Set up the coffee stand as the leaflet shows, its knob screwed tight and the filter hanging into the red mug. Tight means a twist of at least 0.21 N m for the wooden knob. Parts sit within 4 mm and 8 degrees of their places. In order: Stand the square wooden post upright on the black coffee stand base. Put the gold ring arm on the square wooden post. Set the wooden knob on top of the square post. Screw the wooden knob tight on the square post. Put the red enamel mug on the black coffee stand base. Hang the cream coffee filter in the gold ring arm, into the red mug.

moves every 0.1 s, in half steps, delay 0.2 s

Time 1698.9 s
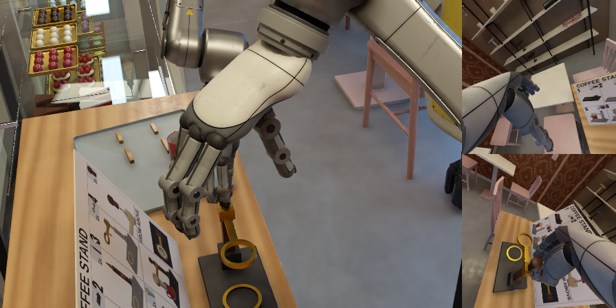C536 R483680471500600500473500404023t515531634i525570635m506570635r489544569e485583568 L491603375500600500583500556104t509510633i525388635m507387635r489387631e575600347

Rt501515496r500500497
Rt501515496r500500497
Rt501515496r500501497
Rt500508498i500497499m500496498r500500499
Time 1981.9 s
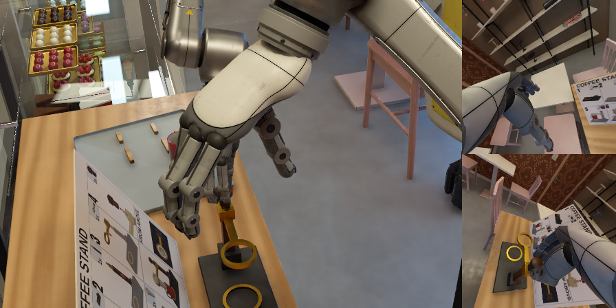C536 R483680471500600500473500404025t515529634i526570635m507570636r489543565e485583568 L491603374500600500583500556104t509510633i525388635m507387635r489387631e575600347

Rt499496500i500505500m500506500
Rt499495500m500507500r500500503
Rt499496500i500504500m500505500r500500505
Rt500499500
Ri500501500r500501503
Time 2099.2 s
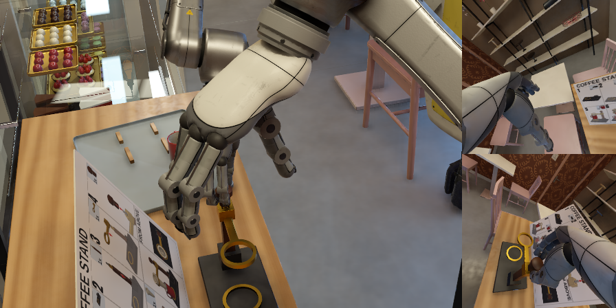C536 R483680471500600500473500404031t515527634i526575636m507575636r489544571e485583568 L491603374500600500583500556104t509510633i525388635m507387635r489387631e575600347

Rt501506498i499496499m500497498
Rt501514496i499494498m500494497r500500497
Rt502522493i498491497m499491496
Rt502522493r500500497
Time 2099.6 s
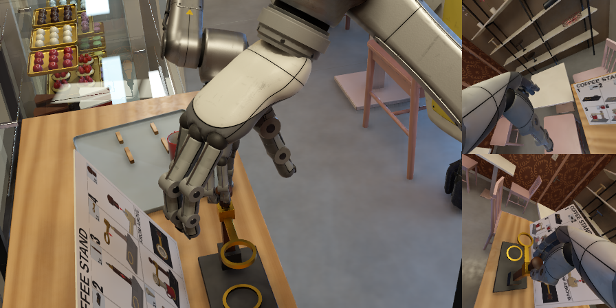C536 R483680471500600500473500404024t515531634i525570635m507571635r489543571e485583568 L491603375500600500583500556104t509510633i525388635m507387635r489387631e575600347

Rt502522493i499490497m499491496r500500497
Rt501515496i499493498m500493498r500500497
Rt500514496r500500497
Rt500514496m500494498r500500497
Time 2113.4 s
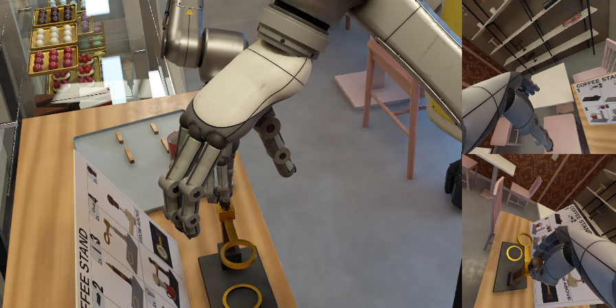C536 R483680471500600500473500404023t515531634i525570635m507570635r489544566e485583568 L491603375500600500583500556104t509510633i525388635m507387635r489387631e575600347

Rt500508498i500497499m500496499r500500499
Rt500501500i500501500m500501500r500500502
Rt500499500
Ri500501500m500501500
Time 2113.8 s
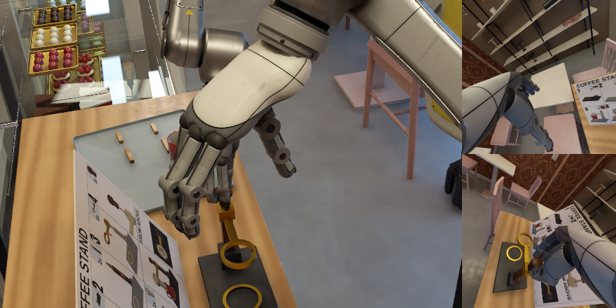C536 R483680471500600500473500404023t515531634i525570635m507570635r489544564e485583568 L491603374500600500583500556104t509510633i525388635m507387635r489387631e575600347

Ri500501500m500501500
Rt500499500i500502500m500502500
Rt499497499i500504500m500505499
Rt499496499m500504499
Rm500502500
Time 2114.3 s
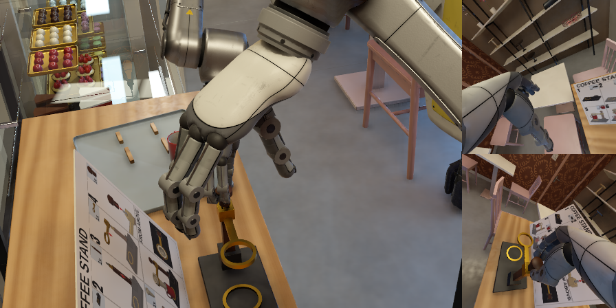C536 R483680471500600500473500404029t515528634i525573635m507573635r489544566e485583568 L491603374500600500583500556104t509510633i525388635m507387635r489387631e575600347

Rt500498500i500501500r500499503
Rt500499501i500501501m500501501r500499504
Ri500501500r500500504
Ri500501500
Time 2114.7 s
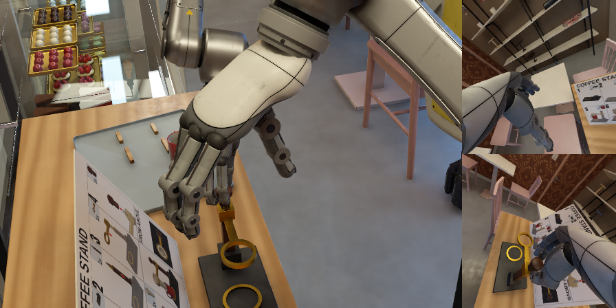C536 R483680471500600500473500404035t514525634i526575635m507576635r489543568e485583568 L491603374500600500583500556104t509510633i525388635m507387635r489387631e575600347

hold
Rt501504500i500496500m500496500r500500501
Rt501505500m500495500
Rt501505500i500496500m500495500
Rt501504500i500496500m500495500
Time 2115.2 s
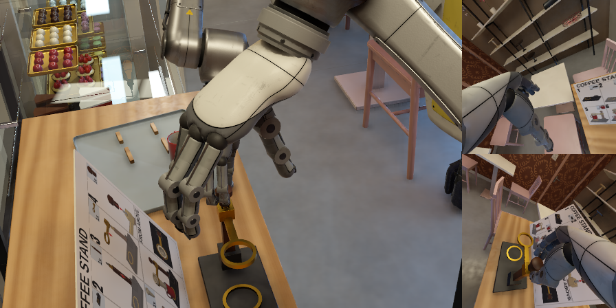C536 R483680471500600500473500404030t515528634i526573635m507573635r489544571e485583568 L491603374500600500583500556104t509510633i525388635m507387635r489387631e575600347

Rt500502500i500499500m500499500
Rt501510497i499496499m500496498r500500498
Rt501518495i499493498m500492497r500500497
Rt501519494m500492496r500500497
Rt501519494i499491497m500490496r500500497
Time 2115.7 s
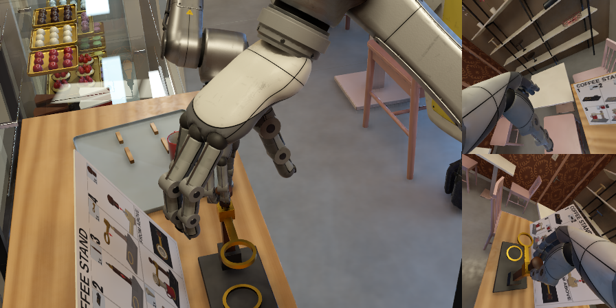C536 R483680471500600500473500404023t515531634i525570635m507570635r489544569e485583568 L491603375500600500583500556104t509510633i525388635m507387635r489387631e575600347

Rt501515496i499493498m499492497r500500497
Rt501514496r500500497
Rt501514496r500500497
Rt501514497m500493498r500501497
Rt500507498i500497499m500497499r500500499
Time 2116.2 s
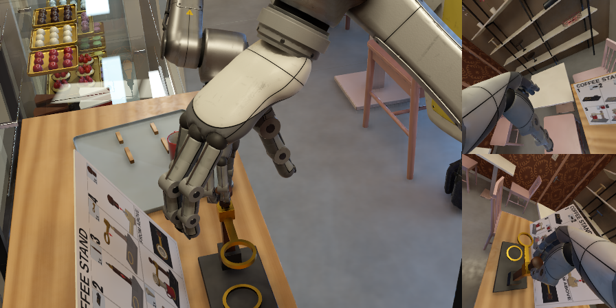C536 R483680471500600500473500404022t515532634i526569635m506570635r489544566e485583568 L491603375500600500583500556104t509510633i525388635m507387635r489387631e575600347

Rt500501500i501500500m501500500r500500502
Rt500499500i500501500m500501500
hold
Ri499501500m500501500
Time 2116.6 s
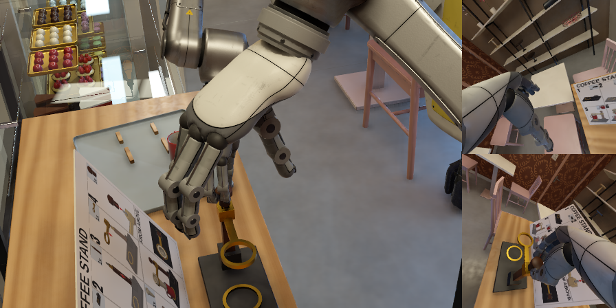C536 R483680471500600500473500404024t515530634i526570635m507570635r489544565e485583568 L491603375500600500583500556104t509510633i525388635m507387635r489387631e575600347

Rt500499500i500502500m500502500
Rt499496499i500504500m500505499
hold
Rm500503500
Rt500499500i500502500r500499503
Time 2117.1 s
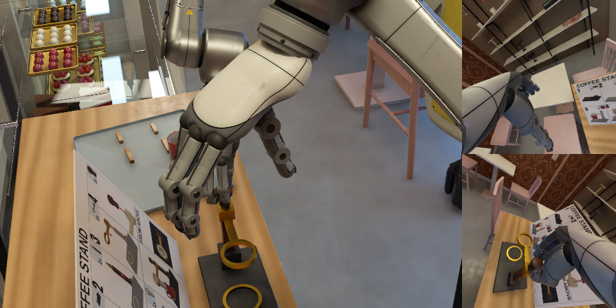C536 R483680471500600500473500404032t515526634i526574635m506575634r489544566e485583568 L491603374500600500583500556104t509510633i525388635m507387635r489387631e575600347

Rr500499504
Rr500500504
Rt500500501r500500503
hold
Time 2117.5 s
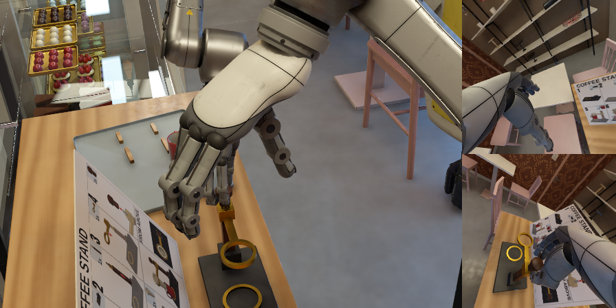C536 R483680471500600500473500404035t514525633i526576635m506576635r489543569e485583568 L491603374500600500583500556104t509510633i525388635m507387635r489387631e575600347

Rt500502500i500498500m500497500
Rt501505500i500497500m500496500
Rt501505500i500497500m500496500
Ri500497500m500496500
Rt500501500i500497500m500496500
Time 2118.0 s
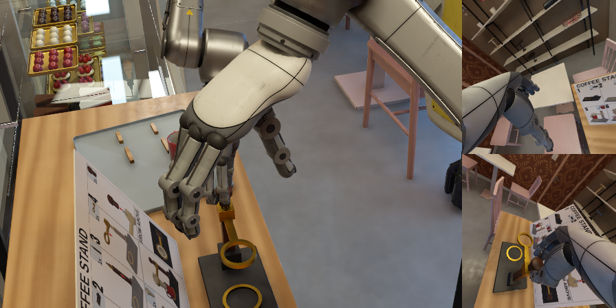C536 R483680471500600500473500404028t515529634i526573635m506573635r489543571e485583568 L491603374500600500583500556104t509510633i525388635m507387635r489387631e575600347

Rt500499500i500497500
Rt500504499i500501500m500499500
Rt501510498i499498500m500497499r500501498
Rt501513497i499498499m500497498r500500497
Rt501511497i499496499m500495498r500500497
Rt501513497i500495499m500494498r500500497
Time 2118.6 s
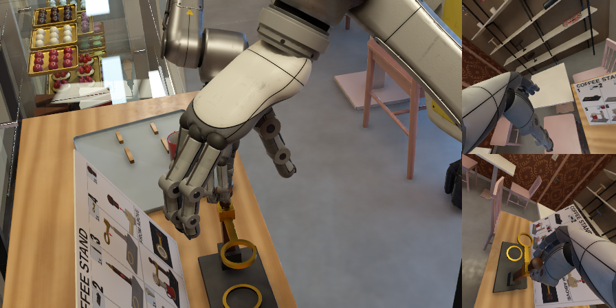C536 R483680471500600500473500404025t515530634i525571635m506570635r489543571e485583568 L491603374500600500583500556104t509510633i525388635m507387635r489387631e575600347

Rt501514496i500494498m500492497r500500497
Rt501516495r500500497
Rt501515495r500500497
Rt501515496i499495499r500501497
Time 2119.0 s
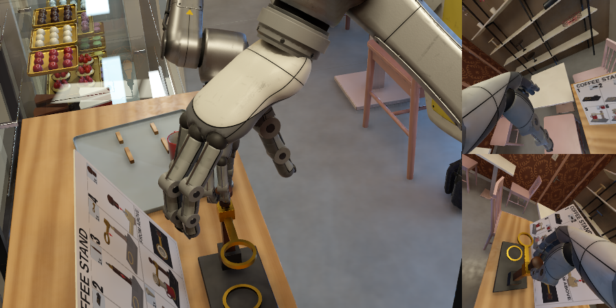C536 R483680471500600500473500404022t515532634i526570635m506570635r490543566e485583568 L491603375500600500583500556104t509510633i525388635m507387635r489387631e575600347

Rt500507499i499497500m500496499r500500499
Rt500500501i500499500m500499500r500500502
Rt500499500i500501500m500501500
hold
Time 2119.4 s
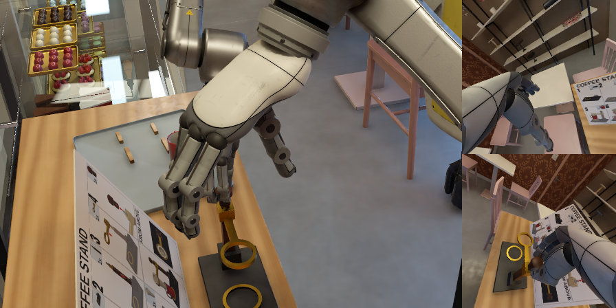C536 R483680471500600500473500404023t515531634i525570635m507570635r490544563e485583568 L491603375500600500583500556104t509510633i525388635m507387635r489387631e575600347

Rt500500499i500502500m500501500
Rm500502500
Rt500497500i500504500m500505500
Ri500502500m500504500
Rm500502500
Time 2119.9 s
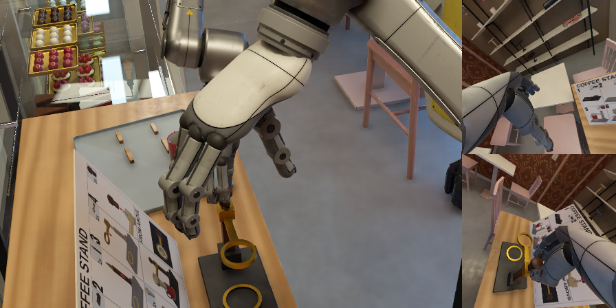C536 R483680471500600500473500404028t515528634i526573635m507573635r489544566e485583568 L491603374500600500583500556104t509510633i525388635m507387635r489387631e575600347

Rt500498500i500501500m500501500r500500502
Ri500502500m500501500r500500504
Rr500500504
Rt500499500r500500503
Rr500500502
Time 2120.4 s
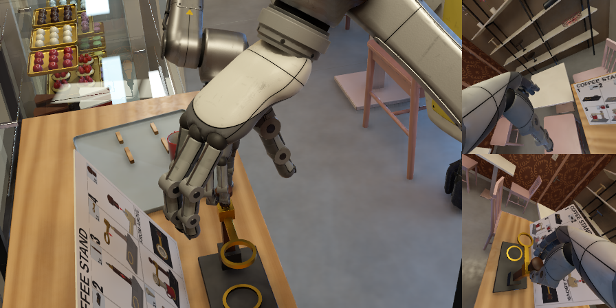C536 R483680471500600500473500404034t515526634i526575635m507576635r489544568e485583568 L491603374500600500583500556104t509510633i525388635m507387635r489387631e575600347

Rt500503500i500498500m500497500
Rt501504500i500497500m500495500
hold
Rt501504500i500497500m500495500
Ri500497500
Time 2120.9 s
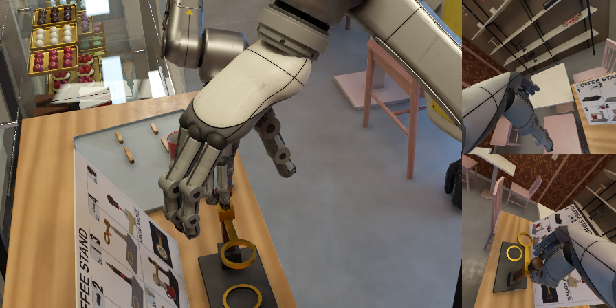C536 R483680471500600500473500404029t515528634i526574635m507573635r489544571e485583568 L491603374500600500583500556104t509510633i525388635m507387635r489387631e575600347

Rt500498500
Rt500499500i500500501m500499500
Rt501509498i499498500m500496498r500500499
Rt502519495i499494498m500492496r500500497
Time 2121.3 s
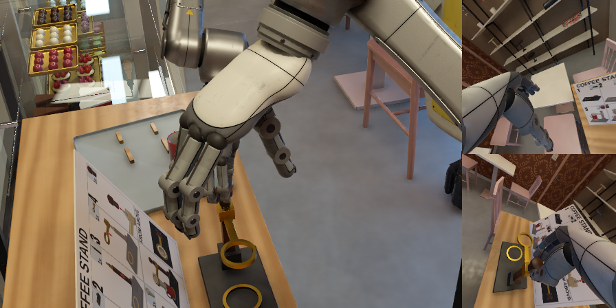C536 R483680471500600500473500404027t515528634i526571635m507570636r489544571e485583568 L491603374500600500583500556104t509510633i525388635m507387635r489387631e575600347

Rt502525492i499490496m500488495
Rt502523493i499491497r500500497
Rt501511497i499496499m500494498r500500499
Rt500499500i499500500m499500500r500500502
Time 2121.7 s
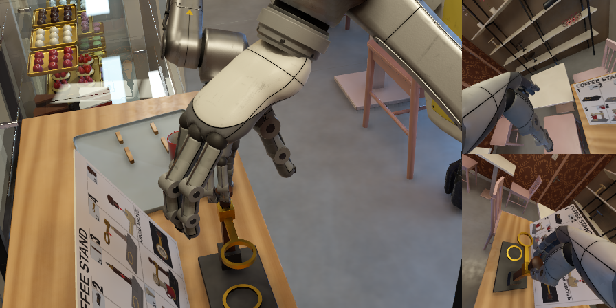C536 R483680471500600500473500404022t515531634i526570635m507569635r489544567e485583568 L491603375500600500583500556104t509510633i525388635m507387635r489387631e575600347

Rt500499500i500501500m500501500
Rt500499500i500501500m500501500
Rt500499500i500502500m500501500
Rt500499500m500502500
Rt499497500i500504501m500504500
hold
Rm500503500
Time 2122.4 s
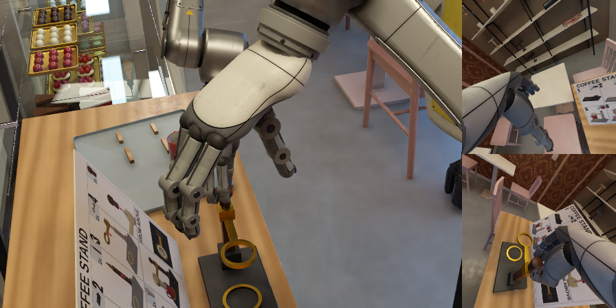C536 R483680471500600500473500404028t515528634i525572635m507572635r489544570e485583568 L491603374500600500583500556104t509510633i525388635m507387635r489387631e575600347

Ri500502500m500502500r500500501
Rt500499500
Rm500501500
Rr500500501
hold
Rt500503500i500496500m500497500
Rt501504500i500495500m500495500
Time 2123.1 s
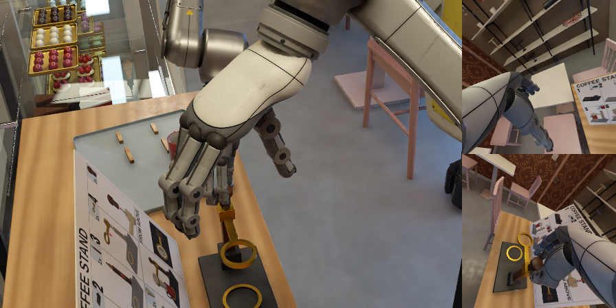C536 R483680471500600500473500404035t514525634i525576635m507576635r489544571e485583568 L491603374500600500583500556104t509510633i525388635m507387635r489387631e575600347

Ri500495500
Rt500503500i500495500m500495500
Rt500503500
Rm500499500
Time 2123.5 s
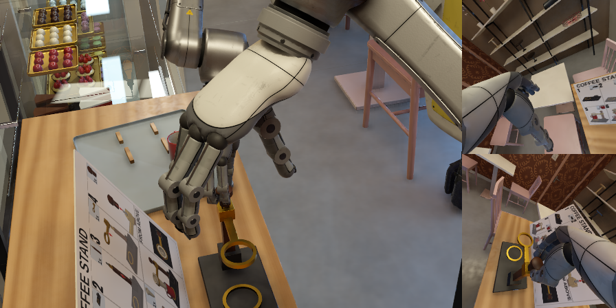C536 R483680471500600500473500404026t515529634i525571636m507571635r489544571e485583568 L491603375500600500583500556104t509510633i525388635m507387635r489387631e575600347

Rt501512497i499495498m500496498r500500498
Rt502520494i499491497m500492496r500500497
Rt502520493m500491496r500500497
Rt502520494i499489497m499490497r500500497
Rt501520494r500500497
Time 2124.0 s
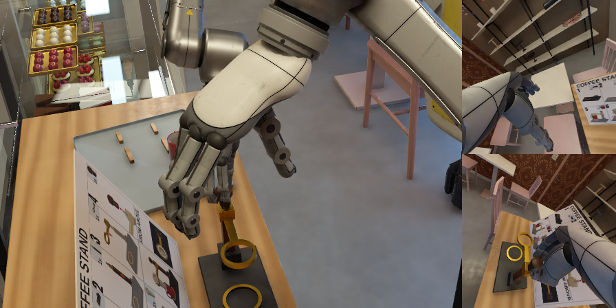C536 R483680471500600500473500404022t515531633i526569635m507570634r489544569e485583568 L491603375500600500583500556104t509510633i525388635m507387635r489387631e575600347

Rt501520494r500500497
Rt501519494i498490497r500500497
Rt501510498i499495499m500496499r500500499
Rt500501500i500501500m501500500r500500502
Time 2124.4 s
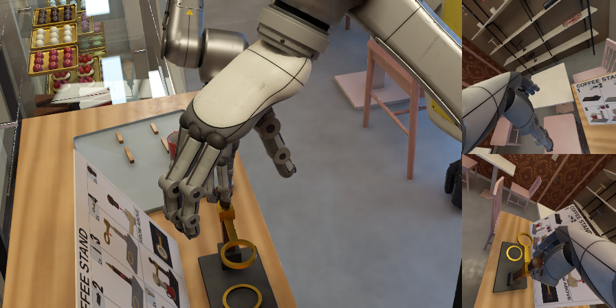C536 R483680471500600500473500404021t515531634i526568635m506569635r489544566e485583568 L491603374500600500583500556104t509510633i525388635m507387635r489387631e575600347

Rt500499500m500501500
Ri500501500
Rt500500499i500501500m500501500
Rt500499500i500501500m500501500
Rt499496500i500505500m500506500
Rt499495500i500506500m500506500r500500502
Rr500500503
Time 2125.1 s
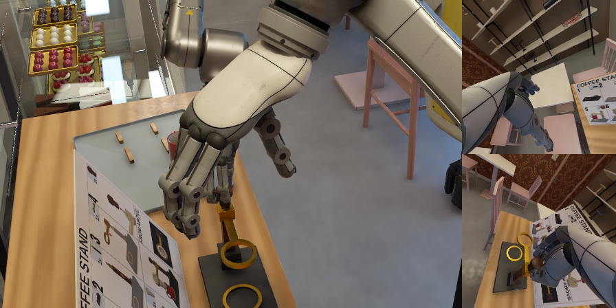C536 R483680471500600500473500404028t515528634i526572635m506572635r489544567e485583568 L491603374500600500583500556104t509510633i525388635m507387635r489387631e575600347

Rt500499500r500500503
Rr500500502
hold
Rr500500501
hold
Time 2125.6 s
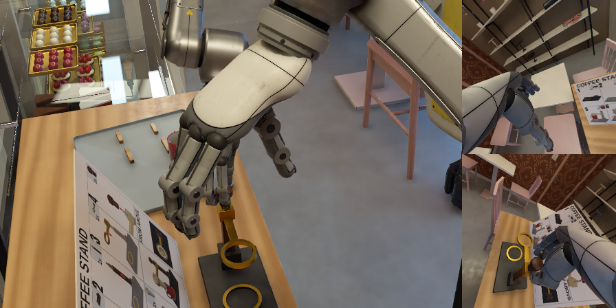C536 R483680471500600500473500404036t514525634i526577636m506577635r489544571e485583568 L491603374500600500583500556104t509510633i525388635m507387635r489387631e575600347

Rt500502501i500496500m500496500
Rt501504501i500494500m500495500
Rt501504500m501495500
Rt501506500i500495500m501495500
Rt500504499i499498499m500498499
Rt501512497i499495498m499496498r500500498
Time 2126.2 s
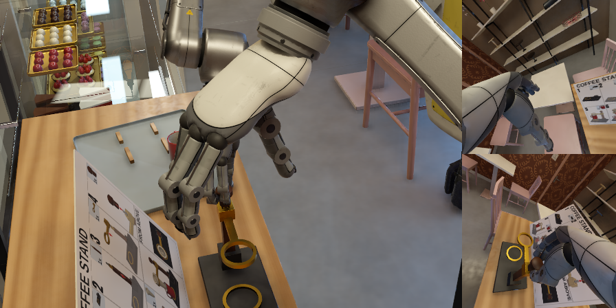C536 R483680471500600500473500404028t515528635i526571636m507572635r489544571e485583568 L491603374500600500583500556104t509510633i525388635m507387635r489387631e575600347

Rt502520494i498491497m499492496r500500497
Rt502523493i499489497m500490496r500500497
Rt501518494i499491497m500492497r500500497
Rt501515496i499492498m500494498r500500497
Rt500514496i498493498r500500497
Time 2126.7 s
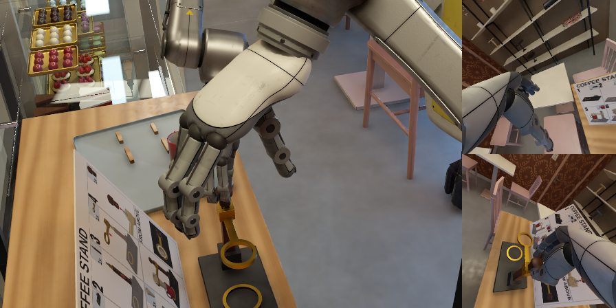C536 R483680471500600500473500404022t515532634i526569635m507570634r489544568e485583568 L491603375500600500583500556104t509510633i525388635m507387635r489387631e575600347

Rt500514496r500500497
Rt500513496r500501497
Rt500507498i500497499m500497499r500500499
Rt500501500i501500500m500499500r500500502
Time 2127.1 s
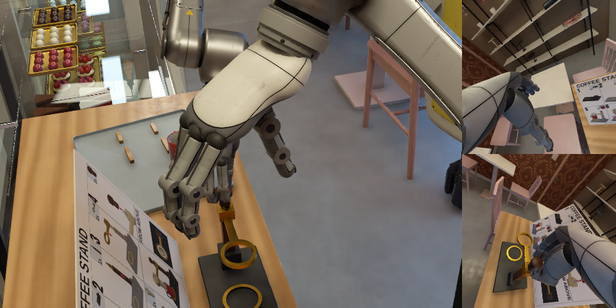C536 R483680471500600500473500404022t515531634i525569635m507570634r489544563e485583568 L491603375500600500583500556104t509510633i525388635m507387635r489387631e575600347

Rt500499500i500501500m500501500
Ri500501500m500501500
Ri500501500m500502500
Rt500499500i500501500
Rt499496500i500504500m500504500
hold
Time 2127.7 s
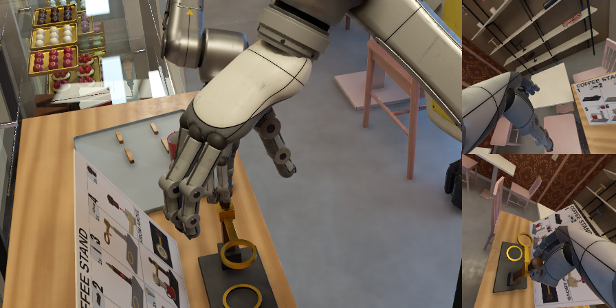C536 R483680471500600500473500404027t515529634i526571635m507572635r489544566e485583568 L491603374500600500583500556104t509510633i525388635m507387635r489387631e575600347

Ri500503500r500500501
Ri500502500m500502500r500499503
Ri500502500r500499504
Rr500500504
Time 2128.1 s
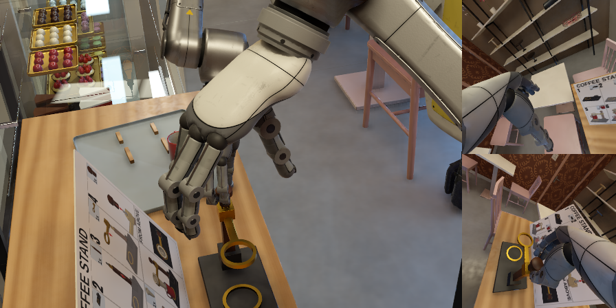C536 R483680471500600500473500404034t514525634i526575635m507575635r489544567e485583568 L491603374500600500583500556104t509510633i525388635m507387635r489387631e575600347

hold
hold
Rt501504500i500498500m500497500r500500501
Rt501505500i500496500m500496500
hold
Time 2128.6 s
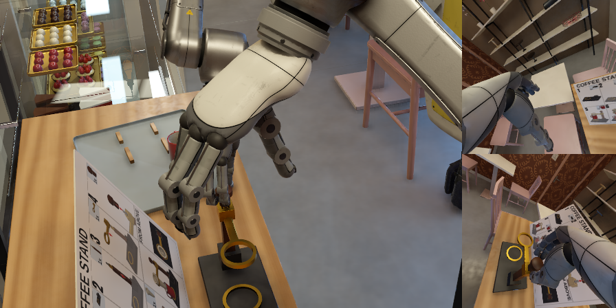C536 R483680471500600500473500404034t514526634i526576635m507576635r489544571e485583568 L491603374500600500583500556104t509510633i525388635m507387635r489387631e575600347

Rt501504500i500496500m500496500
Rt500499500i500496500m500496500
Rt499500500i500501500m500501500
Rt501509498i499498499m500498499r500500499
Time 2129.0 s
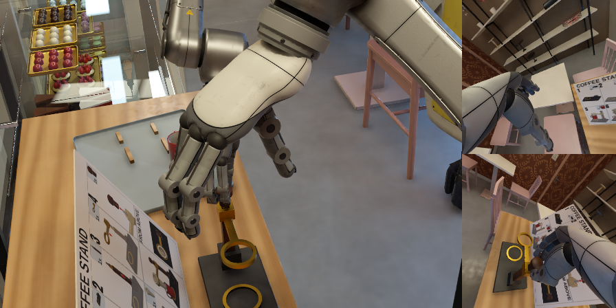C536 R483680471500600500473500404026t515529634i526570635m507571635r489544571e485583568 L491603375500600500583500556104t509510633i525388635m507387635r489387631e575600347

Rt501517496i499495499m500495498r500500497
Rt501513497i499496499m500495499
Rt501512496i499495499m500495498r500500497
Rt501514496m500494498r500500497
Rt501515495i499494498r500500497
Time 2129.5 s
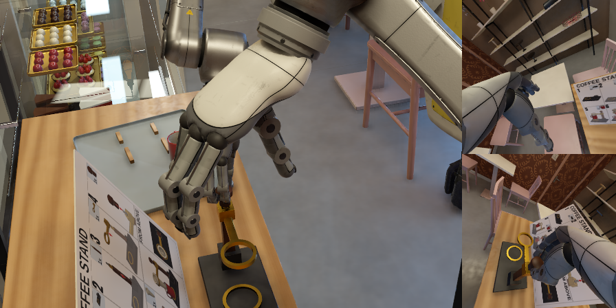C536 R483680471500600500473500404023t515532634i525570635m507571635r489544569e485583568 L491603375500600500583500556104t509510633i525388635m507387635r489387631e575600347

Rt501516495i499492498m500492497r500500497
Rt500508498i500496499m500496499r500500499
Rt500499500i500501500m499500500r500500502
Rm500501500
Ri500501500m500501500
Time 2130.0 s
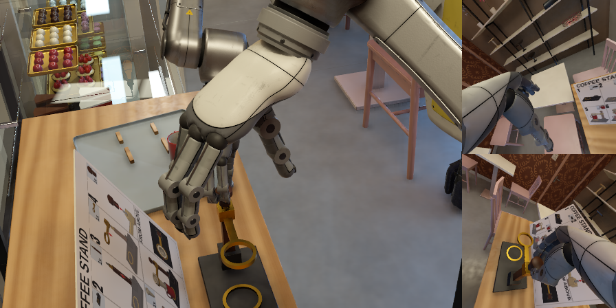C536 R483680471500600500473500404024t515531634i526570635m507570635r489544565e485583568 L491603375500600500583500556104t509510633i525388635m507387635r489387631e575600347

Rt500500499i500501500m500502500
Rt500499500i500502500m500502500
Rt500497500i500504500m500504500
Ri500503500m500503500
hold
Rt500498500i500501500r500500502
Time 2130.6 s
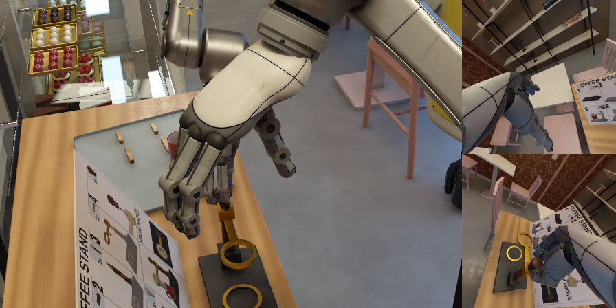C536 R483680471500600500473500404031t515527634i525574635m506575635r489544567e485583568 L491603374500600500583500556104t509510633i525388635m507387635r489387631e575600347

Rm500501500r500500503
Ri500501501r500500503
Ri500501501r500500502
hold
Rt500502501i500497500m500497501r500500501
Rt500503501i500494500m500496501
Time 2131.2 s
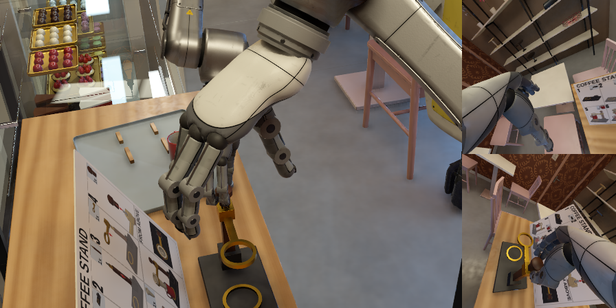C536 R483680471500600500473500404035t515526634i525576636m506576635r489544571e485583568 L491603374500600500583500556104t509510633i525388635m507387635r489387631e575600347

Rt501504500m500496500
Rt501505500i500495500m500495500
Rt500504499i500498499m500498499
Rt501511497i499495498m500495498r500500498
Rt502519494i499491497m500492496r500500497
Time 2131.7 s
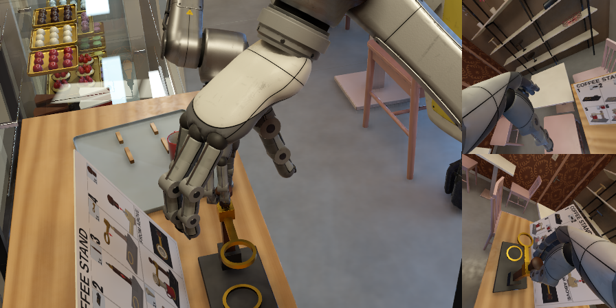C536 R483680471500600500473500404025t515529634i526570636m506571636r489544571e485583568 L491603375500600500583500556104t509510633i525388635m507387635r489387631e575600347

Rt502523493i499489497m500490496r500500497
Rt502522493m500490496r500500497
Rt502522493i498489497r500500497
Rt502521493r500500497
Rt501520494i498490497m499491497r500500497
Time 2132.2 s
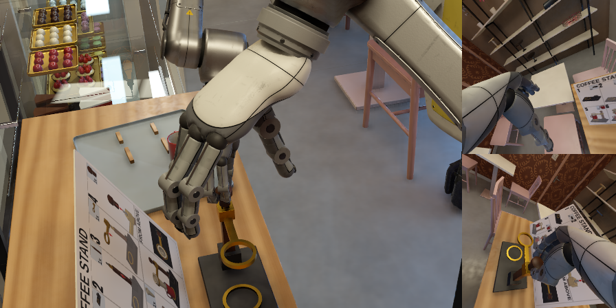C536 R483680471500600500473500404021t516532634i526569635m507570634r489544567e485583568 L491603375500600500583500556104t509510633i525388635m507387635r489387631e575600347

Rt501519494r500501497
Rt501510498i499495499m500496499r500500499
Rt500501500i501500500m501500500r500500502
Rt500499500i500501500m501501500
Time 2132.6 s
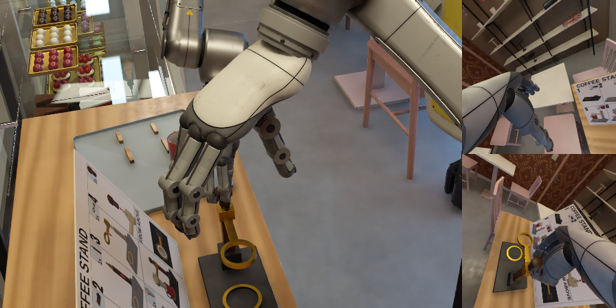C536 R483680471500600500473500404022t515531634i526569635m506570635r489544563e485583568 L491603375500600500583500556104t509510633i525388635m507387635r489387631e575600347

hold
Ri499501500m500501500
Rt500500499i500501500m500501500
Rt499496500i500505500m500505500
Rt499495500i500505500m500506500r500499503
Ri500505500m500504500r500499504
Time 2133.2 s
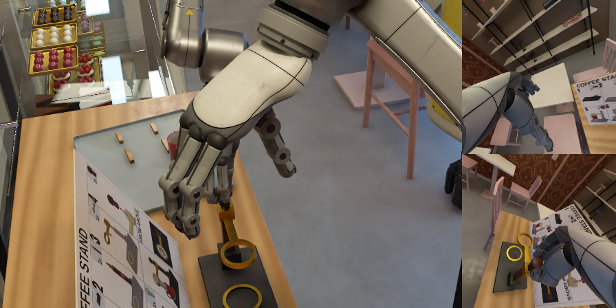C536 R483680471500600500473500404028t515528634i526572635m507573635r489544566e485583568 L491603374500600500583500556104t509510633i525388635m507387635r489387631e575600347

Rt500498500r500500504
hold
hold
Rr500500501
